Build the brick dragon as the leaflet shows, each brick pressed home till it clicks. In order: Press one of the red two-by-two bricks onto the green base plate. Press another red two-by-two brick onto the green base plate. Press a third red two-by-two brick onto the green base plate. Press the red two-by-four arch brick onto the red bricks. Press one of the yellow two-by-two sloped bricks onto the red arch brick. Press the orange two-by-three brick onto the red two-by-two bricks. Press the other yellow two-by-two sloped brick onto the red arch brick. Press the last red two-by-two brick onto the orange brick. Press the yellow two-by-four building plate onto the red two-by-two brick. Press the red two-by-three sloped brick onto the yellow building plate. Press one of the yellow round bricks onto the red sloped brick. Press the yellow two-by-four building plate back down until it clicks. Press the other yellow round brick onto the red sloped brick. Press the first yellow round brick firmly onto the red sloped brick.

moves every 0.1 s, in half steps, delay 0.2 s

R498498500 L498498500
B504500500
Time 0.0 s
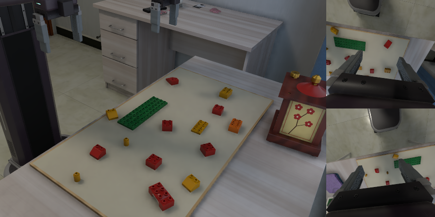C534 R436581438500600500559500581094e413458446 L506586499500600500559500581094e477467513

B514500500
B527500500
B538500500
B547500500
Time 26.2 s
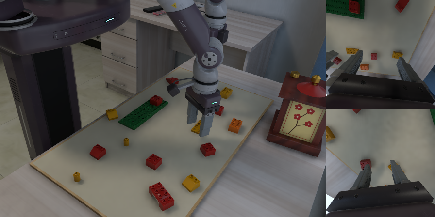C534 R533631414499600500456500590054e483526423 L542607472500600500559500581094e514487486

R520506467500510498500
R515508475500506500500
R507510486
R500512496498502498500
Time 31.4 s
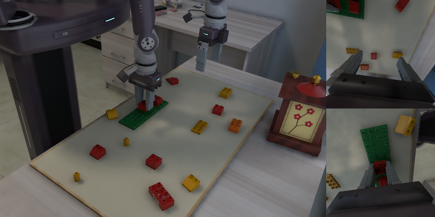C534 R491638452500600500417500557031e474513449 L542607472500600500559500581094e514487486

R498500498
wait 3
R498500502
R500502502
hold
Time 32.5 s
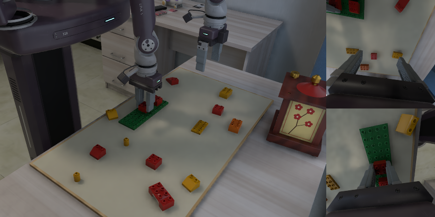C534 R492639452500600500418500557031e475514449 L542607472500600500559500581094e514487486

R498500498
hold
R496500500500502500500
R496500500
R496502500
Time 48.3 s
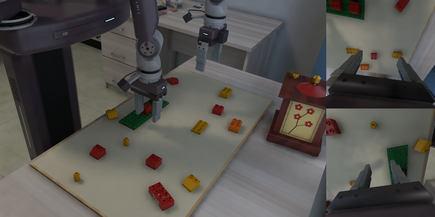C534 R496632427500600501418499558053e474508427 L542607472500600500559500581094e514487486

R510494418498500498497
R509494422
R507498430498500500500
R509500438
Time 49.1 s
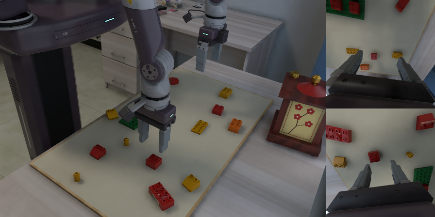C534 R500632396500600501419500558054e471512407 L542607472500600500559500581094e514487486

R498512494
R498508500
hold
hold
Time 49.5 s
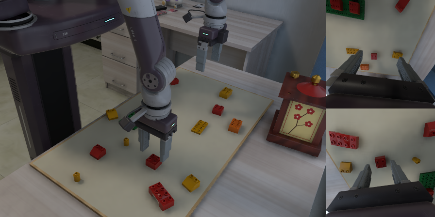C534 R500634392500600501419500558054e472514405 L542607472500600500559500581094e514487486

R498506500
R500512500
R498518500
R496522500
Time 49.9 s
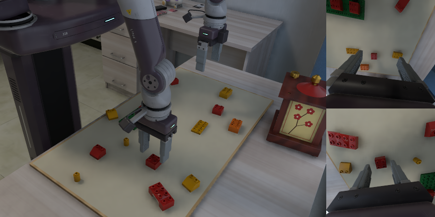C534 R500635392500600500419500558054e472516405 L542606472500600500559500581094e514487486

R498522500
R500520500
R498512500
R498508502
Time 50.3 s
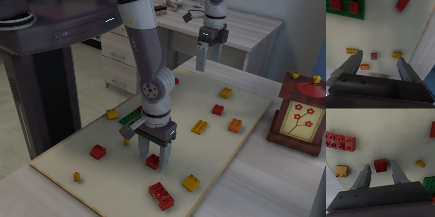C534 R500640392500600500419500558054e473520405 L542607472500600500559500581094e514487486

hold
hold
R498498500500500500460
R498498500500500500460
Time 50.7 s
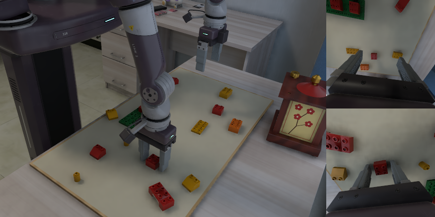C534 R500642393500600500419500558054e473521405 L542607472500600500559500581094e514487486

R498498500500500500460
R498498500500500500490
R498498500500500500490
R498498500500500500490
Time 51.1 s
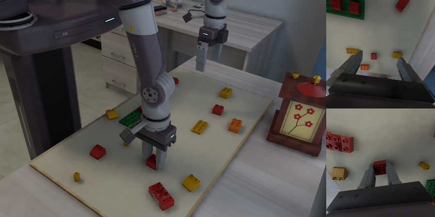C534 R500642392500600500419500558031e473521405 L542607472500600500559500581094e514487486

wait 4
R498488500
R498476500
R496464502
R494458506
R489456524
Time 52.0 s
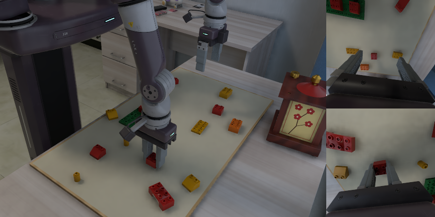C534 R500639392500600500419500558031e472517405 L542607472500600500559500581094e514487486

R482462545500500500500
R477476561
R475492571
R477500573
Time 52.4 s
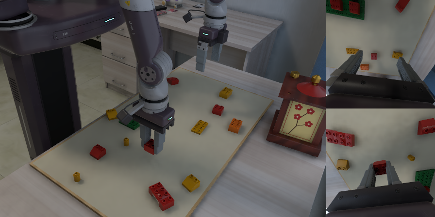C534 R498630399501600500419501558031e471508411 L542607472500600500559500581094e514487486

R479502571
R479500569
R477500571
R477500573
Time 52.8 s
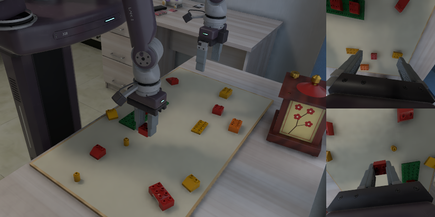C534 R493630417500600500419501558031e472506422 L542607472500600500559500581094e514487486

R475500573
R477502567
R479504559
R482510551502498500500
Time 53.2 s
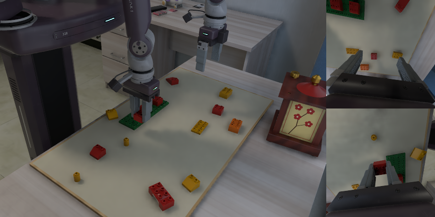C534 R488630431501600500419501558031e472505433 L542607472500600500559500581094e514487486

R484518541
R489524524
R494526510
R496522504
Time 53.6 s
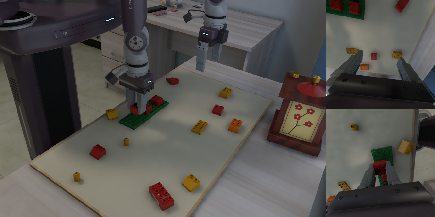C534 R485633441500600500418500558031e472508440 L542607472500600500559500581094e514487486

R498516502
R498510502
R496506500
R498502500
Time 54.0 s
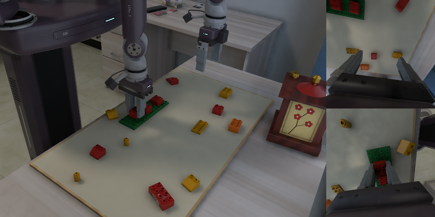C534 R485638442500600500418500558031e473512441 L542607472500600500559500581094e514487486

hold
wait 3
R498500502
hold
R500502502
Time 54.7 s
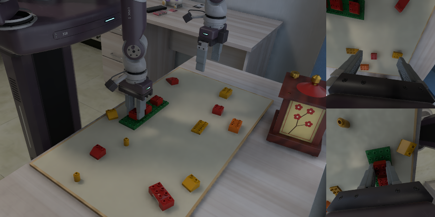C534 R485639442500600500418500558031e473513441 L542607472500600500559500581094e514487486

hold
R500500500
R500500500
hold
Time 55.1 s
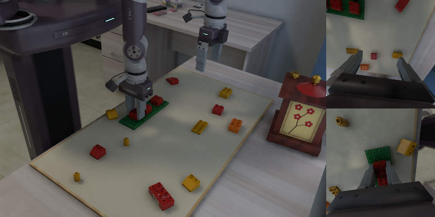C534 R485640442500600500418500558031e473513441 L542607472500600500559500581094e514487486

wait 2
R498502500
R498508500
R498512500
R498514500
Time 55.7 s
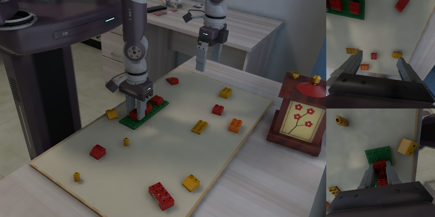C534 R485640442500600500418500558031e474514441 L542606472500600500559500581094e514487486

hold
R498512500
R498514500
hold
R498516500
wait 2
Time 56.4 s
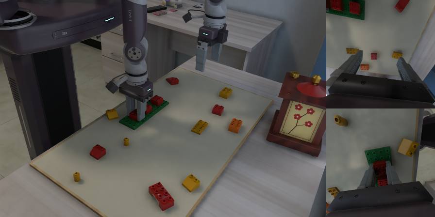C534 R485641442500600500418500558031e474515441 L542607472500600500559500581094e514487486

R498514500
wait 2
R500500500
hold
R498500500
hold
R498498500
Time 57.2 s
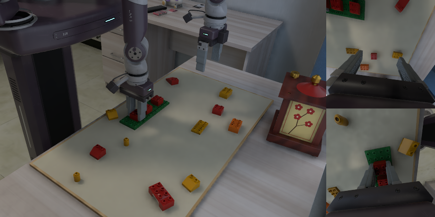C534 R485641442500600500418500558031e474514441 L542607472500600500559500581094e514487486

R498498500
hold
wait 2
R498498500500500500518
hold
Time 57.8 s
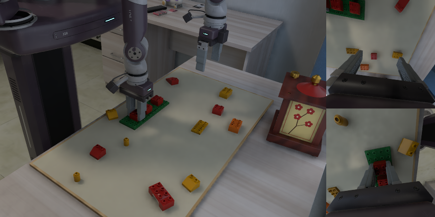C534 R485641442500600500418500558031e474514441 L542606472500600500559500581094e514487486

hold
hold
R498502500
R496504500
R496498500
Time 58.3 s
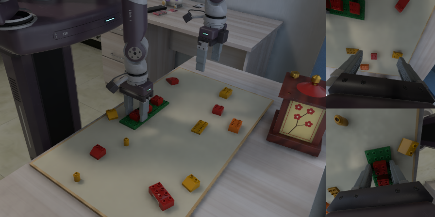C534 R485641443500600500418500558049e474515441 L542607472500600500559500581094e514487486

R496486498
R498476498
R500472500
R500476502
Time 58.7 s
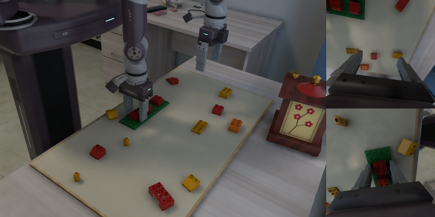C534 R485639442500600500418500558049e473512441 L542607472500600500559500581094e514487486

R500484502
R498492500
hold
hold
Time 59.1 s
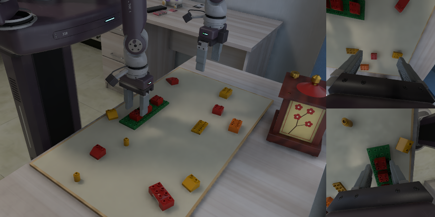C534 R485635443500600500418500558049e472509441 L542607472500600500559500581094e514487486

R498498490500496500500
R501496478500492500504
R505498468500488500500
R510498460500482498500
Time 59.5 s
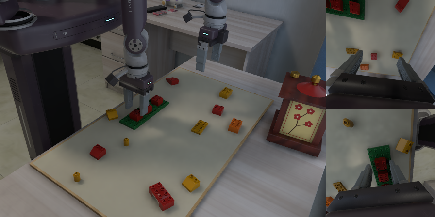C534 R485634441500600500417500556049e472508439 L542607472500600500559500581094e514487486

R514498449500478498500
R517496441500474500500
R517496433498472500500
R517494425498470498500
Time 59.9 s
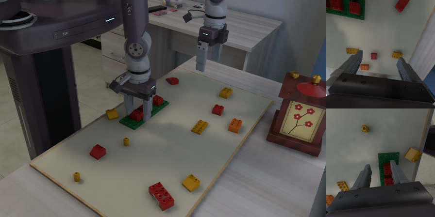C534 R489634429500600501409500541053e472509430 L542607472500600500559500581094e514487486

R515496425500468500500
R515496429498468500500
R515498429498468500500
R513500429498470500500
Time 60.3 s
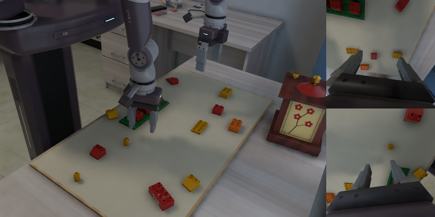C534 R492634415500600501402500521053e471510418 L542607472500600500559500581094e514487486

R515500429498470498500
R515502429498468500500
R517502427498468500500
R515500427500470500500
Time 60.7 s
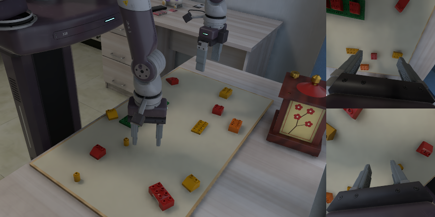C534 R496634397500600501400500493053e470513408 L542606472500600500559500581094e514487486

R517496429500470498500
R519494431498470498500
R519494433498470500500
R517494437498472500500
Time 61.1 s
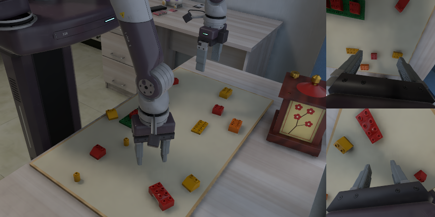C534 R500634383500600502404501473053e469517399 L542607472500600500559500581094e514487486

R513498443498476500500
R510504450498480498500
R508508460498484498500
R505508470498486500500
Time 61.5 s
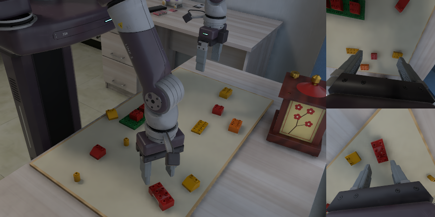C534 R504634368500600501412500452053e468522393 L542607472500600500559500581094e514487486

R505508482
R502510494
R500508500
R500502502500500498500
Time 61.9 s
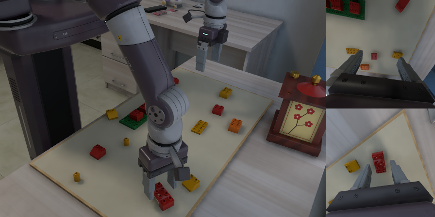C534 R505636364499600501415500447053e468526391 L542606472500600500559500581094e514487486

hold
hold
hold
hold
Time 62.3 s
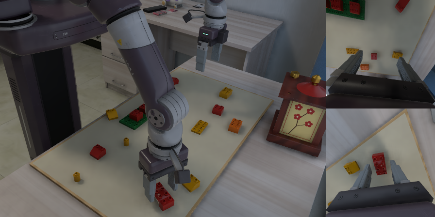C534 R505637364500600501415500447053e468527391 L542607472500600500559500581094e514487486

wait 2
R500496502
hold
R498498502
hold
R498500500
R498504500
R498510502
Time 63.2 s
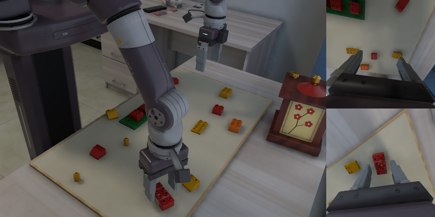C534 R505637364500600501415500447053e468527391 L542606472500600500559500581094e514487486

R498516502
R500516502
R500514502
R500512502
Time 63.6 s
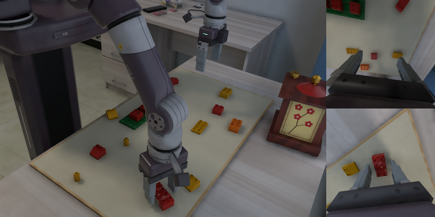C534 R505640364500600501415500447053e468530391 L542607472500600500559500581094e514487486

R498508502
R498504502
hold
hold
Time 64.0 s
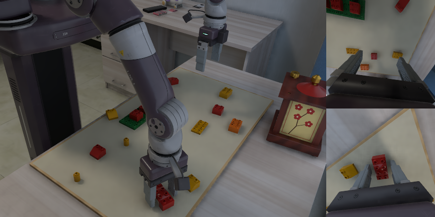C534 R505642365500600501415500447053e468532391 L542606472500600500559500581094e514487486

R498498502500500500460
R498498502500500500460
R498498500500500500465
hold
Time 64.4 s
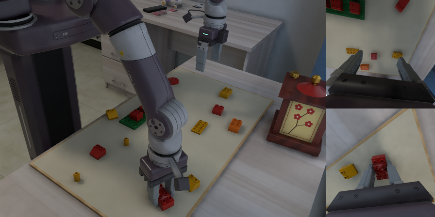C534 R505642365500600501415500447031e468532391 L542607472500600500559500581094e514487486

hold
hold
R500488502
R500476502
R498464502
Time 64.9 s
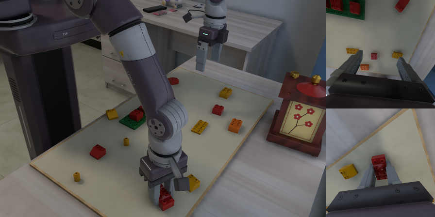C534 R505641365500600501415500447031e468531391 L542607472500600500559500581094e514487486

R498454504
R499450516500506500500
R499454532500512502500
R494470552500518502500
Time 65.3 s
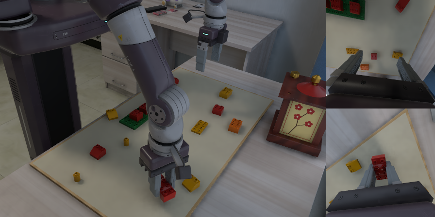C534 R506633366501600500414501448031e468522392 L542607472500600500559500581094e514487486

R489484568502524500500
R489492574502528500500
R489494576502528500500
R491496578502528500500
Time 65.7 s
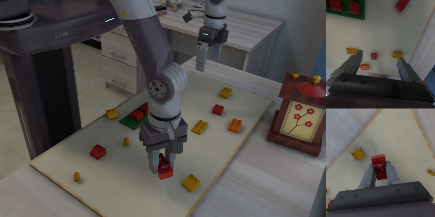C534 R504628380500600500407500464031e469514400 L542607472500600500559500581094e514487486

R495496578500528500500
R495500578500528500500
R495502578502528500500
R495500578502526500500
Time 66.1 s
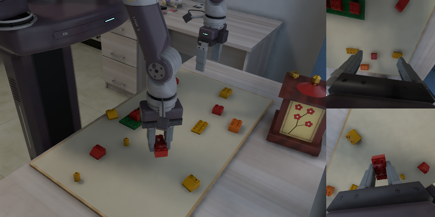C534 R503628397500600500401500485031e470510410 L542607472500600500559500581094e514487486

R493498578502526500500
R491498578502528500500
R490498580502528500500
R488496580500528500500
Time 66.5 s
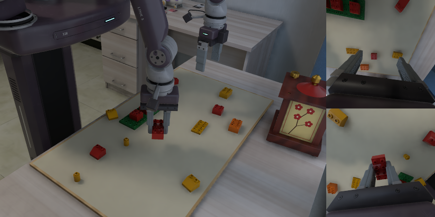C534 R502628414500600500400500506031e472508421 L542607472500600500559500581094e514487486

R486496579500528500500
R490496580502526500500
R489500578502526500500
R489498576502528500500
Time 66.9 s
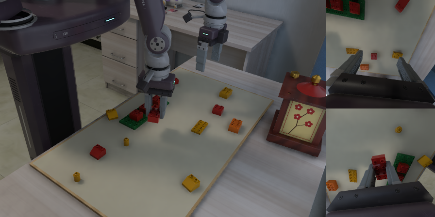C534 R500627432500600500404501527031e472506433 L542607472500600500559500581094e514487486

R489498574502528500500
R491498572502526500500
R493498568502524500500
R493502560502520500500
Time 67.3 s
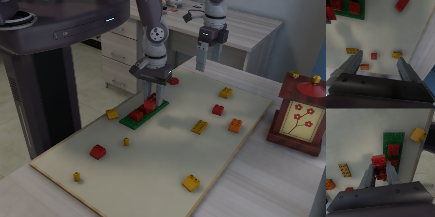C534 R498627448500600500412500547031e471506445 L542607472500600500559500581094e514487486

R492510550502516500500
R495520530502510500500
R498524510
R498522502500502498500
